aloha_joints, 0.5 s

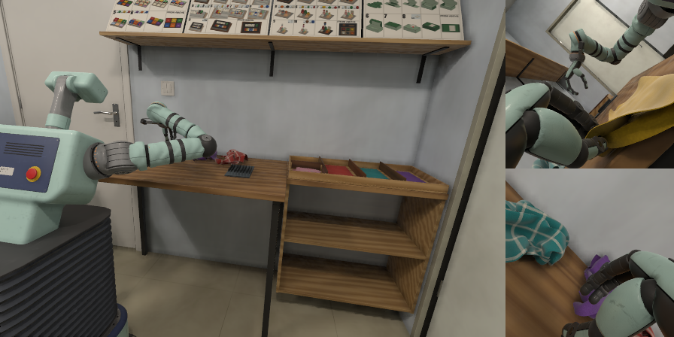R joints 92 78 -31 128 101 -115 103, 573 -209 937, 25 0 -97, 97 0 25, 33, tips 13 16 105, 18 62 105, 3 62 105. L joints 49 43 15 95 159 -116 -16, 529 220 826, -5 -70 -72, 5 71 -70, 0, tips 13 -35 103, 17 -47 105, 4 -47 105. Torso joints 53. Base. Camera -596 -799 1158, 95 13 -27, 15 -99 6
[0.859, 0.742, 0.255, 1.659, 2.780, -2.021, -0.284, 0.00, 0.013, -0.035, 0.103, 0.017, -0.047, 0.105, 0.004, -0.047, 0.105, 1.605, 1.369, -0.541, 2.239, 1.754, -2.002, 1.796, 0.41, 0.013, 0.016, 0.105, 0.018, 0.062, 0.105, 0.003, 0.062, 0.105, 0.053, 0.000, 0.000, 0.000]

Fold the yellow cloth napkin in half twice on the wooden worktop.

[0.920, 0.814, 0.208, 1.708, 2.733, -2.014, -0.203, 0.00, 0.015, -0.051, 0.096, 0.017, -0.035, 0.100, 0.004, -0.041, 0.103, 1.607, 1.369, -0.540, 2.239, 1.757, -2.003, 1.797, 0.41, 0.013, 0.016, 0.105, 0.018, 0.062, 0.105, 0.003, 0.062, 0.105, 0.053, 0.000, 0.000, 0.000]
